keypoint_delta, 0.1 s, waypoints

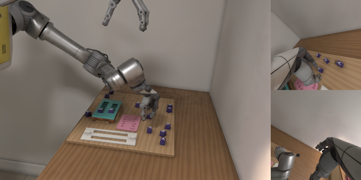R -24 110 930, 0 100 0, 96 0 -27, 104, tips 9 -10 133, 25 112 135, 7 113 135, -11 113 131. L 94 488 1081, -1 100 0, -70 -1 -71, 14, tips 15 -29 134, 16 -72 136, 7 -46 80, -11 -44 72. Base. Camera 1431, 3 33 94, 100 -9 0

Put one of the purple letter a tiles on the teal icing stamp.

R500500500500500500500500500 L516503486501501494503500504t499500500i500500500m500499499r500500499 B500500500
